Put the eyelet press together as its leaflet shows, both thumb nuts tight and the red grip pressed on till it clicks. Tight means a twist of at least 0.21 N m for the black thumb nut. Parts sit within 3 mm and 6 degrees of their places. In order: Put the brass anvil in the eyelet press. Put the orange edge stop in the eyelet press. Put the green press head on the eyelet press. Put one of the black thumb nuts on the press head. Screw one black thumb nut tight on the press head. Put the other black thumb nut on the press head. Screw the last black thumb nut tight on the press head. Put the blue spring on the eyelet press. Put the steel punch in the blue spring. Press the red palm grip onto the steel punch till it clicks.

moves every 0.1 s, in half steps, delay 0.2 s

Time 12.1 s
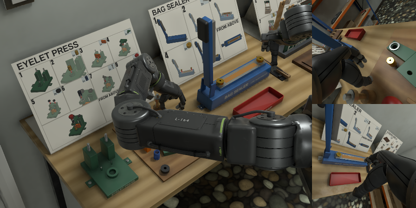C543 R584666476500600500495500600081t513490603i518589604m503589605r489590602l476588586e661610449 L515720478500600500402500478035t513483604i520431606m505437605r492466556l482467550e489662403

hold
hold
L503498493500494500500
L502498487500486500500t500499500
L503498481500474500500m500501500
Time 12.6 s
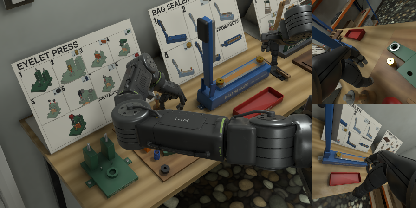C543 R584666476500600500495500600081t513490603i518589604m503589605r489590602l476588586e661610449 L515720478500600500402500478035t513485604i520437605m505436605r492466556l482467550e489662403

L504498477500466500500
L503498473500460500500i500501500
L503496473500460500500
L505498473500458500500
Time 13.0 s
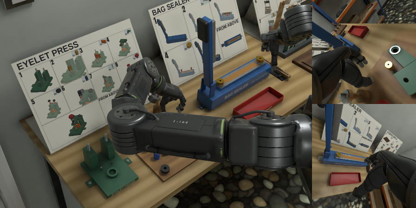C543 R584666476500600500495500600081t513490603i518589604m503589605r489590602l476588586e661610449 L515720475500600500407500463034t513484604i520437605m505437605r492466556l482467550e487660398

L505498473500458500500
L505498473500458500500t500495500i500502500m500503500r500500499l500500499
L506496475500458500500t500499500i500501500m500501500r499500500l500501500
L506498475500458500500t500496500i500502500m500502500l500500499
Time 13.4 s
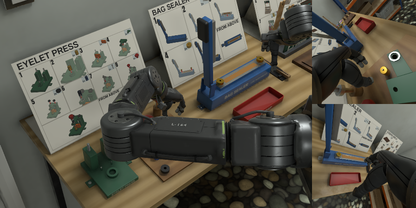C543 R584666476500600500495500600081t513490603i518589604m503589605r489590602l476588586e661610449 L516720471500600499419499442034t513484604i520438605m505437605r492466556l482467550e484656390

L508498474500458500500t500501500i500500501m500499500r500500501l500500501
L508500474502460500500i500499500
L510504476502460500500i500499500
L508510478502464498500
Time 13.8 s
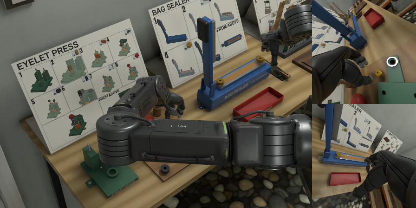C543 R584666476500600500495500600081t513490603i518589604m503589605r489590602l476588586e661610449 L516720467500600499436499423030t513481604i520439606m505439605r491466556l482467550e483652383

L509516482500468498500i500501500m500501500
L506516487500476500500
L506512489500482500500
L503506493
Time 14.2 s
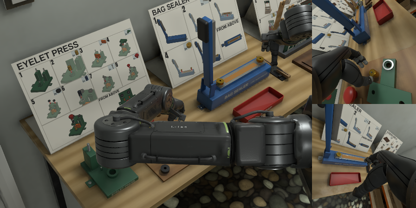C543 R584666476500600500495500600081t513490603i518589604m503589605r489590602l476588586e661610449 L517722463500600500453500412031t513483604i520439605m505438605r492466556l482467551e482649379

L503502495
L502500498500498500500
hold
hold
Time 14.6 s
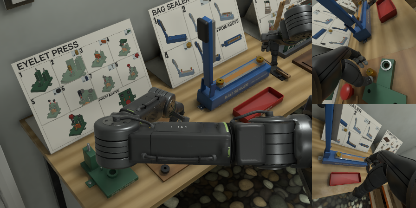C543 R584666476500600500495500600081t513490603i518589604m503589605r489590602l476588586e661610449 L518723463500600500458500409030t513483604i520439605m505439605r492466556l482467551e482649379

hold
L504502499
L504506499
L502510500
L502512500
L502514500
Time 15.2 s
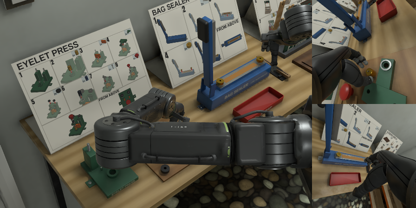C543 R584666476500600500495500600081t513490603i518589604m503589605r489590602l476588586e661610449 L518724463501600500459500409030t513483604i520439605m505439605r492466556l482467551e482649379

L502514498
L502510498
L502506498
hold
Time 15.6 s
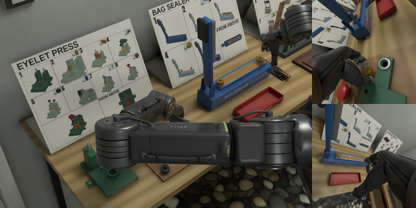C543 R584666476500600500495500600081t513490603i518589604m503589605r489590602l476588586e661610449 L518727463501600500459500409030t513483604i520439605m505439605r492466556l482467551e482650380

hold
Lt500498500i500503500m500503500
Lt500496500i500505500m500505500
Lt500496500i500505500m500505500
Lt500496500i500505500m500505500
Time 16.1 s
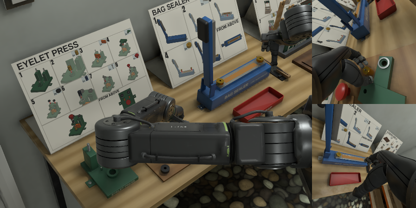C543 R584666476500600500495500600081t513490603i518589604m503589605r489590602l476588586e661610449 L518727463501600500459500409028t513482604i520441605m505440605r492466556l482467551e482651380

Lt500496500i500505500m500505500
Lt500496500i500505500m500505500
Lt500496500i500506500m500505500
Lt500501500i500504500m500505500
